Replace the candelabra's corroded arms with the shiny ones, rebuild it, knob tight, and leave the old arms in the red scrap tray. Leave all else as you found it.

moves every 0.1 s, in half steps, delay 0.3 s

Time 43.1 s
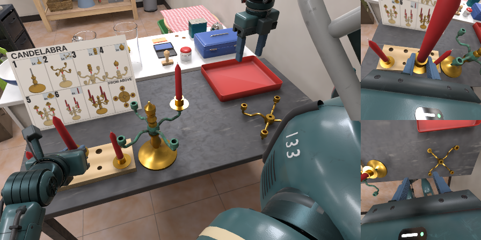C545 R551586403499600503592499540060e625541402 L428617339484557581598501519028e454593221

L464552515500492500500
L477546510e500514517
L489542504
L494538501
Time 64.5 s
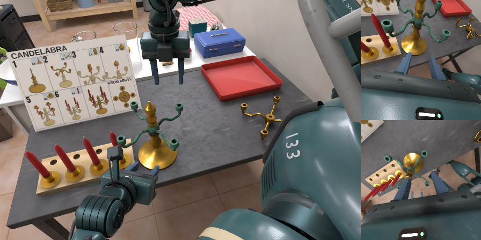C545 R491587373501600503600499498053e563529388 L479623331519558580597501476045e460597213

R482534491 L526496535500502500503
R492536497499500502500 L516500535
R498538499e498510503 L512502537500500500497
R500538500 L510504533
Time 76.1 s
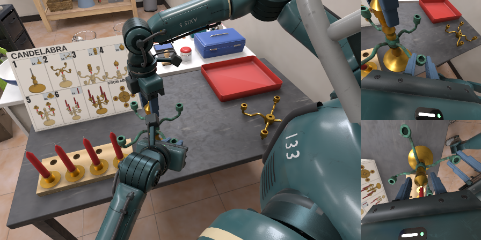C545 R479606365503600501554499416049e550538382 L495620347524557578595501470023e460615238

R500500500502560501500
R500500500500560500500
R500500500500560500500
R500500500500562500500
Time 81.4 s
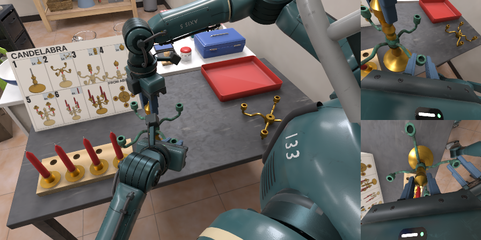C545 R479606365502600501568499427032e550540384 L495620347524557578595501470023e460615238

R500500500500424500500
R500500500500424500500
R500500500500424500500
R500500500500424500500
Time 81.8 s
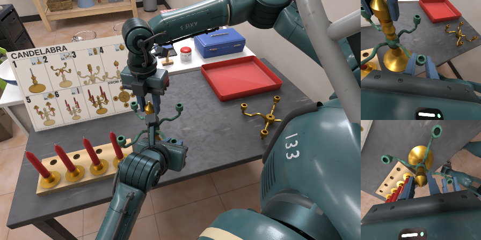C545 R479606366501600503597499477032e550544385 L495620347524557578595501470023e460615238

R500500500500424500500
R500500500500424500500
R500500500500424500500
R500500500500424500500
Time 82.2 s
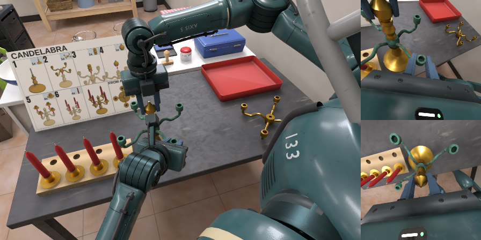C545 R478606366500600503594499534032e549547386 L495620347524557578595501470023e460615238

R500500500500424500500
R500500500500424500500
R500500500500440500500
R500500500500472500500
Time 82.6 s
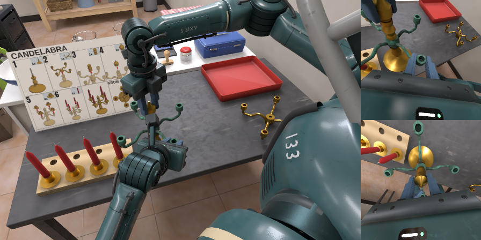C545 R477606366498600502560499580032e549549387 L495620347524557578595501470023e460615238

hold
hold
hold
hold
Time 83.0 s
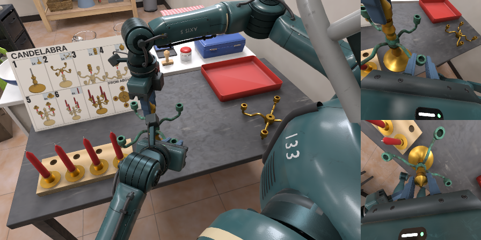C545 R477605366497600501523499597032e549551388 L495620347524557578595501470023e460615238

R500498500
hold
R500496500
hold
R500500500
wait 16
R500500500500500500517
hold
hold
hold
hold
hold
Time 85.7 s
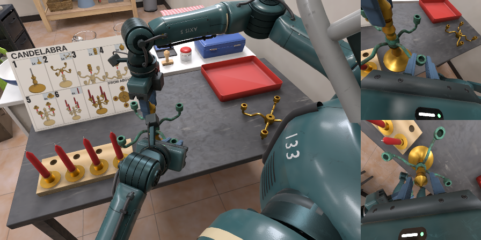C545 R477605366497600501523499597048e549551388 L495620347524557578595501470023e460615238

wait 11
R500500500500508500500
R500500500500530500500
R500500500500552500500
R500500500500560500500
R500500500500560500500
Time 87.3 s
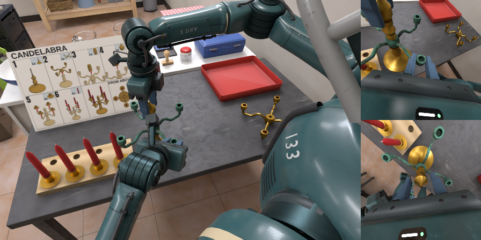C545 R477605366497600501525499597049e549551388 L495620347524557578595501470023e460615238

R501500498500560500500
R501500498500560500500
R500500500500562500500
R499500502500562500500
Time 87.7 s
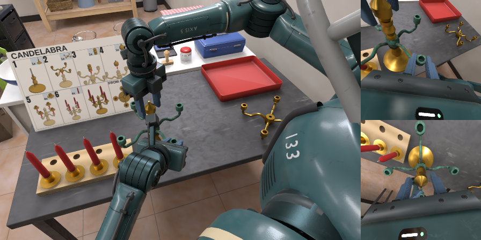C545 R477605366498600503567499574049e549550387 L495620347524557578595501470023e460615238

R500500500500560500500
R500500500500560500500
R500500500500560500500
R500500500500560500500
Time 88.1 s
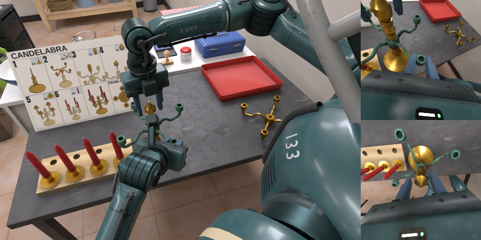C545 R478606366500600503591499541049e549549387 L495620347524557578595501470023e460615238

R500500500500560500500
R500500500500560500500
R500500500500560500500
R500500500500562500500
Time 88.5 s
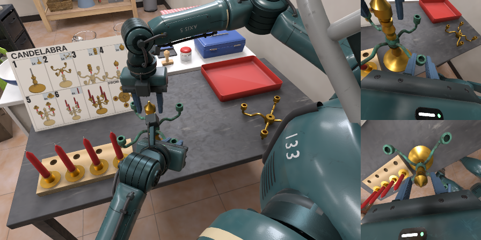C545 R478606366501600503600499490049e549547387 L495620347524557578595501470023e460615238

R500500500500562500500
R500500500500560500500
R501500498500560500500
R500500500502560501500
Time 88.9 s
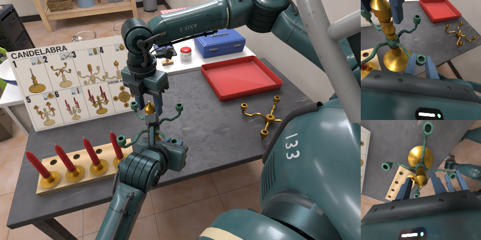C545 R479606365502600502587499451049e549546386 L495620347524557578595501470023e460615238

R500500500502560501500
R500500500500560500500
R500500500500560500500
R500500500500560500500
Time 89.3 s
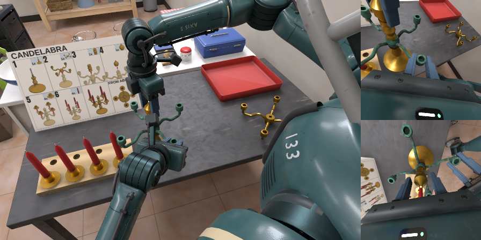C545 R479606365503600501556500417049e549544385 L495620347524557578595501470023e460615238

R500500500500560500500
R500500500500562500500
R500500500500554500500
R500500500500530500500
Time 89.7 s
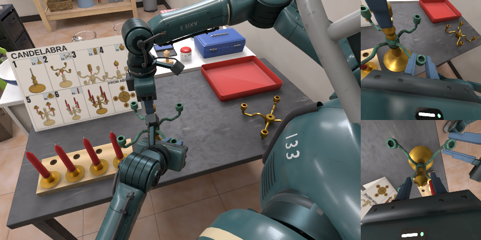C545 R478606364503600500514500401049e549543385 L495620347524557578595501470023e460615238

hold
hold
hold
hold
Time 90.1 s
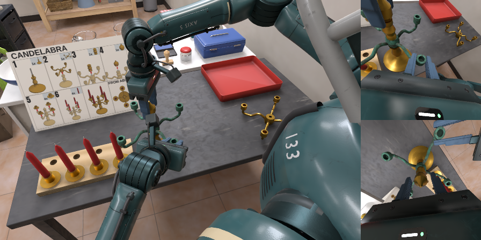C545 R478606364503600499477500403049e549541384 L495620347524557578595501470023e460615238

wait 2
R502500501500500500495
hold
R500500500500500500495
hold
R500500500500500500495
hold
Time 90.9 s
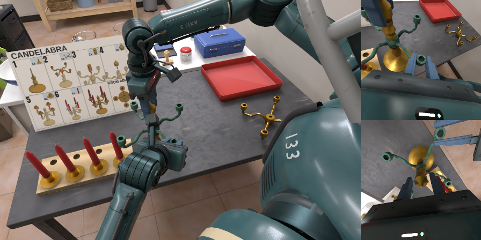C545 R478606364503600499477500403044e550541384 L495620347524557578595501470023e460615238

R500500500500500500495
hold
hold
R499500502500500500495
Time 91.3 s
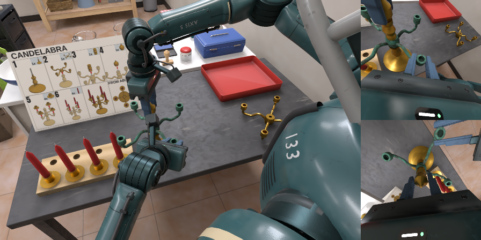C545 R478606364503600499477500403034e550541384 L495620347524557578595501470023e460615238

hold
hold
hold
R500500500
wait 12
R500500500500490500500
R500500500500460500500
R500500500500434500500
R500500500500424500500
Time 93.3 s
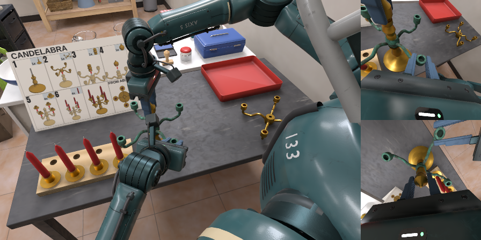C545 R478606364503600499477500403032e550541384 L495620347524557578595501470023e460615238

R500500500500422500500
R500500500500420500500
R500500500500420500500
R500500500500422500500
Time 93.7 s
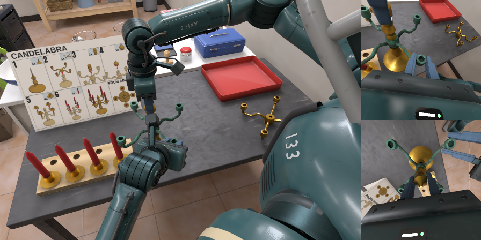C545 R478606364503600500512500401032e550544385 L495620347524557578595501470023e460615238

R500500500500422500500
R500500500500422500500
R500500500500422500500
R500500500500422500500
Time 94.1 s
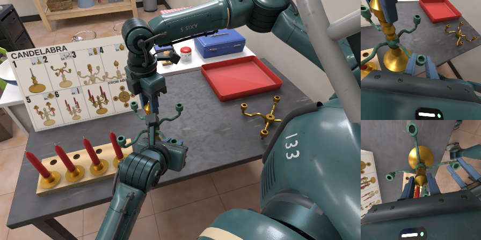C545 R479605365503600502571500430032e549546386 L495620347524557578595501470023e460615238

R500500500500422500500
R500500500500422500500
R500500500500422500500
R500500500500422500500
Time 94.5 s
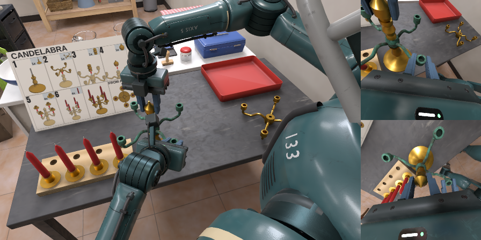C545 R478605366501600503598500482032e549549387 L495620347524557578595501470023e460615238

R500500500500420500500
R500500500500420500500
R500500500500422500500
R500500500500422500500
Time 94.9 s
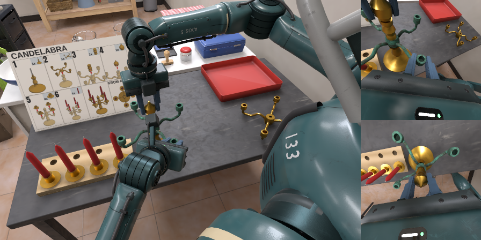C545 R478605366499600503591500540032e549551388 L495620347524557578595501470023e460615238

R500500500500422500500
R500500500500432500500
R500500500500462500500
hold
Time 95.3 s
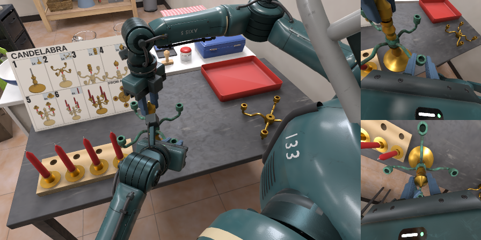C545 R477605366498600502559500581032e549553388 L495620347524557578595501470023e460615238

R500500500500498500500
hold
hold
hold
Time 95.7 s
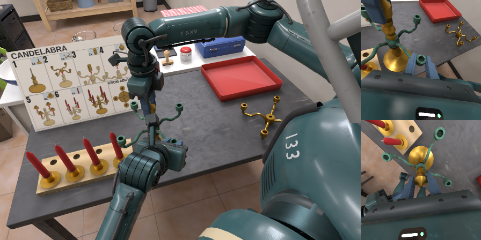C545 R477605366497600501523500597032e549554389 L495620347524557578595501470023e460615238

hold
R500498500
hold
R500496500
hold
R500500500
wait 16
R500500500500500500517
hold
hold
hold
hold
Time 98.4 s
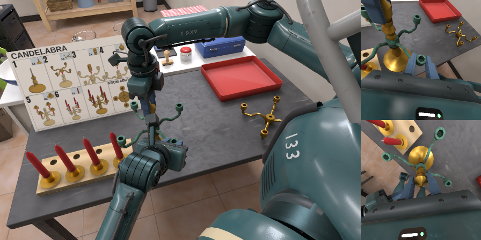C545 R477605366497600501523500597037e549554389 L495620347524557578595501470023e460615238

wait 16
R500498500
hold
hold
hold
R500500500500514500500
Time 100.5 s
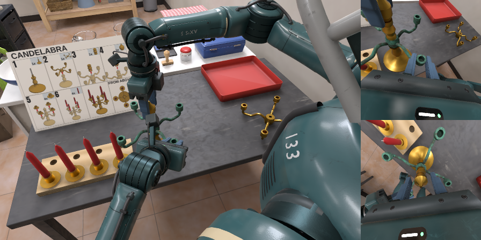C545 R477605366497600501523500597049e549554389 L495620347524557578595501470023e460615238

R500500500500538500500
R500500500500556500500
R500500500500560500500
R500500500500560500500
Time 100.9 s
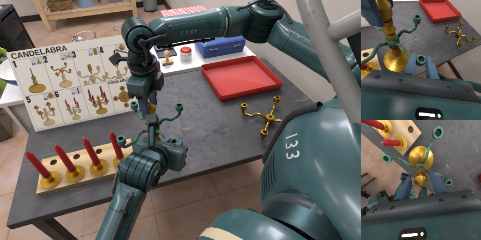C545 R477605366497600501527500596049e549554389 L495620347524557578595501470023e460615238

R500500500500560500500
R500500500500560500500
R500500500500562500500
R500500500500562500500
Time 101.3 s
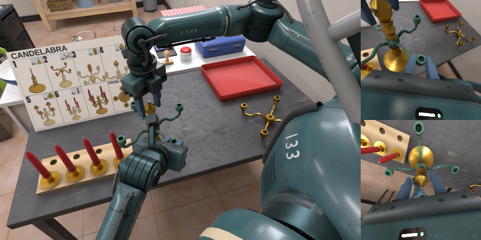C545 R477605366498600503570500572049e549553388 L495620347524557578595501470023e460615238

R501500498500560500500
R501500498500560500500
R502500501500560500500
R502500501500560500500
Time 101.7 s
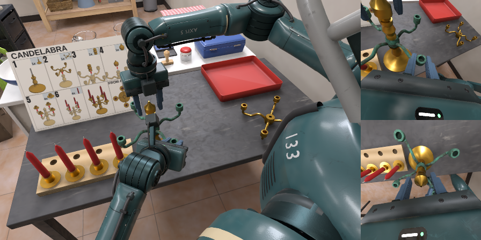C545 R478605366499600503595499533049e549552388 L495620347524557578595501470023e460615238

R500500500500560500500
R500500500500562500500
R500500500500562500500
R499500502500560500500
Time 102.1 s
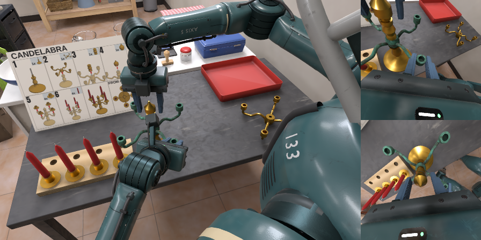C545 R479605366501600503599499487049e549551388 L495620347524557578595501470023e460615238

R499500502500560500500
R500500500500560500500
R500500500500560500500
R500500500500560500500
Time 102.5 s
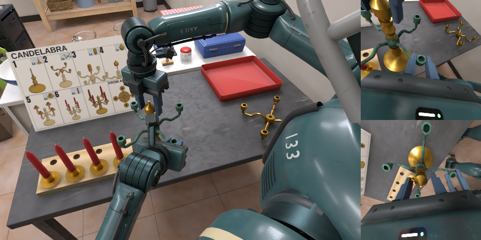C545 R479605365502600502583499444049e549550387 L495620347524557578595501470023e460615238

R500500500500560500500
R500500500502560501500
R500500500502562501500
R500500500500562500500
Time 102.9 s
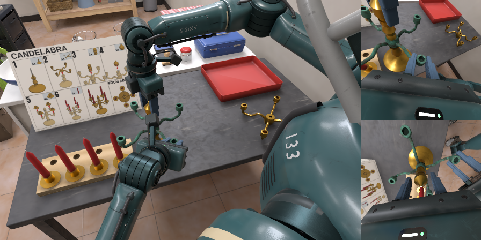C545 R479605365503600501549499413049e549549387 L495620347524557578595501470023e460615238

R498500499498560499500
R500500500500560500500
R500500500500546500500
R500500500500522500500
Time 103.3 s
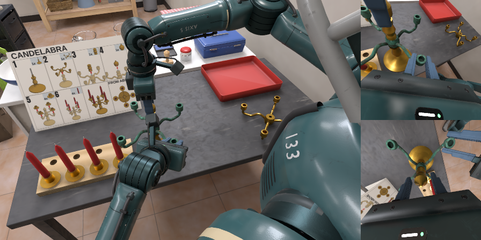C545 R478605364503600500504500400049e549548387 L495620347524557578595501470023e460615238

hold
hold
hold
hold
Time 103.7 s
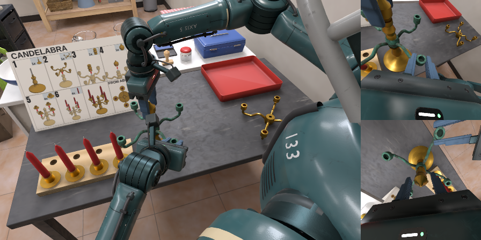C545 R478605364503600499477500403049e549547386 L495620347524557578595501470023e460615238

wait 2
R500500500500500500495
hold
R500500500500500500495
hold
R500500500500500500495
hold
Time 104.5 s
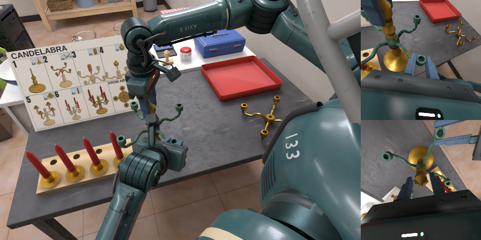C545 R478605364503600499477500403044e549547386 L495620347524557578595501470023e460615238

R500500500500500500495
hold
R500500500500500500495
hold
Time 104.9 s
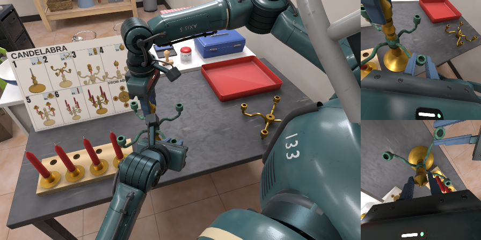C545 R478605364503600499477500403035e549547386 L495620347524557578595501470023e460615238

hold
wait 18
R500500500500482500500
R500500500500450500500
R500500500500428500500
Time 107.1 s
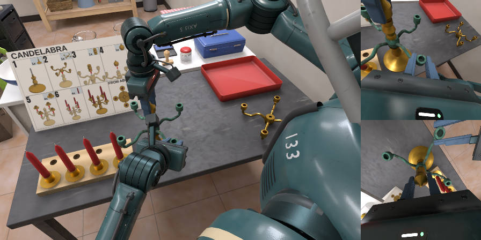C545 R478605364503600499477500403032e549547386 L495620347524557578595501470023e460615238

R500500500500422500500
R500500500500422500500
R500500500500422500500
R500500500500422500500
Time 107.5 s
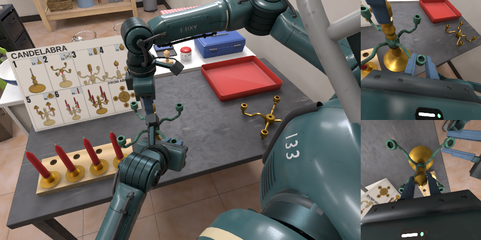C545 R478605364503600500517500401032e549548387 L495620347524557578595501470023e460615238

R501500498500422500500
R501500498500422500500
R500500500500422500500
R500500500500422500500
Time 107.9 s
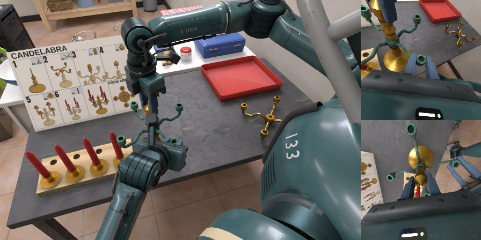C545 R479605365503600502569500428032e549550388 L495620347524557578595501470023e460615238

R500500500500422500500
R500500500500422500500
R500500500500422500500
R500500500500422500500
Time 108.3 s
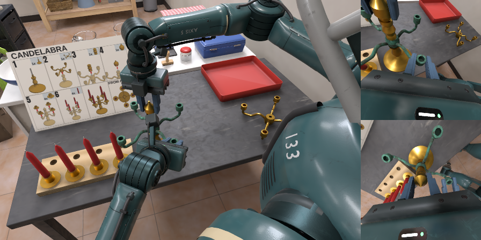C545 R478605366501600503598500479032e549552388 L495620347524557578595501470023e460615238

R500500500500422500500
R500500500500422500500
R500500500500420500500
R500500500500420500500
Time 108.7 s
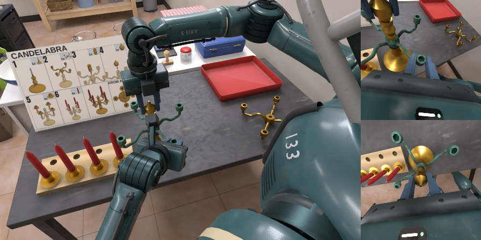C545 R478605366499600503593500538032e549554389 L495620347524557578595501470023e460615238

R500500500500422500500
R500500500500422500500
R500500500500440500500
R500500500500472500500
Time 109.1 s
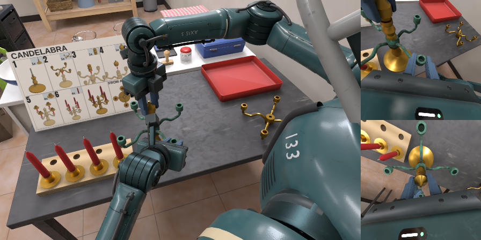C545 R477605366497600502561500579032e549556389 L495620347524557578595501470023e460615238

hold
hold
hold
hold
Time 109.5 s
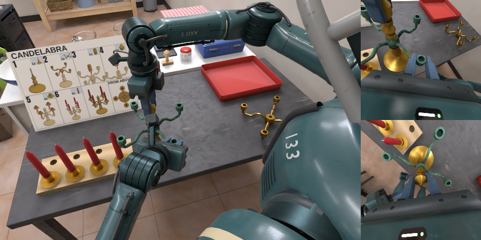C545 R477605366497600501523500597032e549557389 L495620347524557578595501470023e460615238

R500498500
hold
R500496500
hold
R500500500
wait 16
R500500500500500500517
hold
hold
hold
hold
hold
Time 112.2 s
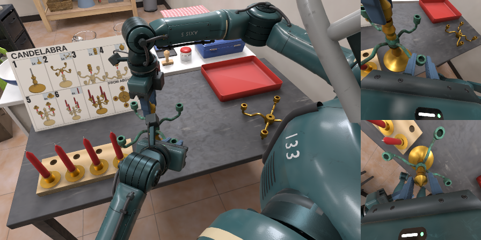C545 R477605366497600501523500597038e549557389 L495620347524557578595501470023e460615238

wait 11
R500500500500508500500
R500500500500530500500
R500500500500552500500
R500500500500560500500
R500500500500560500500
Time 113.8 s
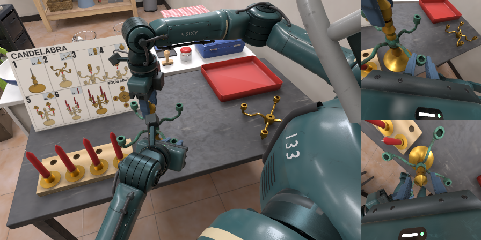C545 R477605366497600501525500597049e549557389 L495620347524557578595501470023e460615238

R500500500500560500500
R500500500500562500500
R500500500500560500500
R498500499500560500500
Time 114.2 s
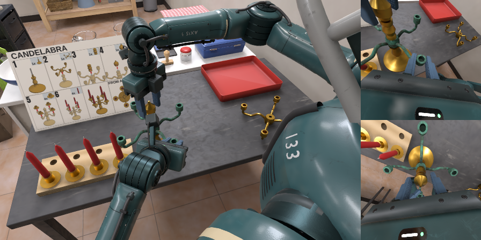C545 R477605366498600502563500578049e549556389 L495620347524557578595501470023e460615238

R497500500500560500500
R499500502500560500500
R502500501500562500500
R502500501500562500500
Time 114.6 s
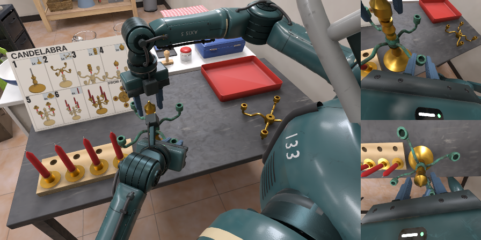C545 R478605366499600503588500547049e549555389 L495620347524557578595501470023e460615238

R500500500500560500500
R500500500500560500500
R500500500500560500500
R500500500500560500500
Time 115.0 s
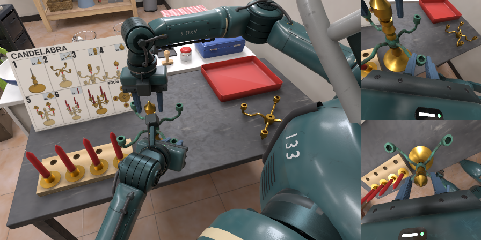C545 R478605366501600503600499496049e549554389 L495620347524557578595501470023e460615238

R500500500500560500500
R500500500500562500500
R500500500502562501500
R500500500502560501500
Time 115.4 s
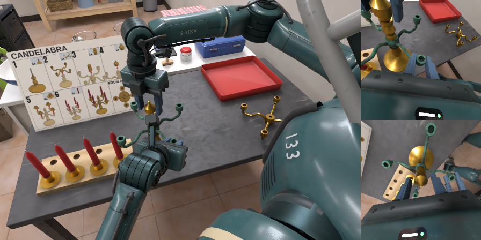C545 R479605366502600503588499452049e549554388 L495620347524557578595501470023e460615238

R500500500500560500500
R500500500500560500500
R500500500500560500500
R500500500500560500500
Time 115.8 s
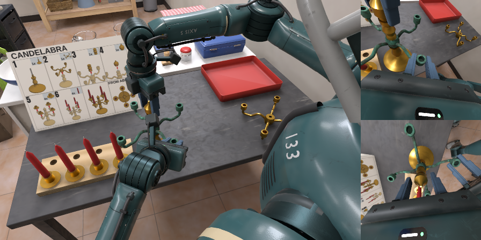C545 R479605365503600502556500417049e549553388 L495620347524557578595501470023e460615238

R500500500500560500500
R501500498500560500500
R500500500500554500500
R500500500500530500500
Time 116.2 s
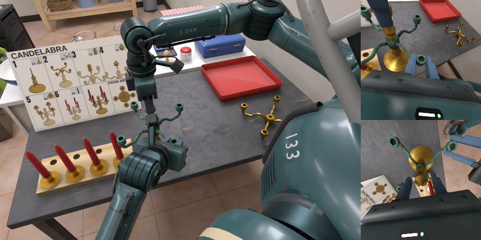C545 R478605365504600501513500401049e549552388 L495620347524557578595501470023e460615238

hold
hold
R499500502500500500500
hold
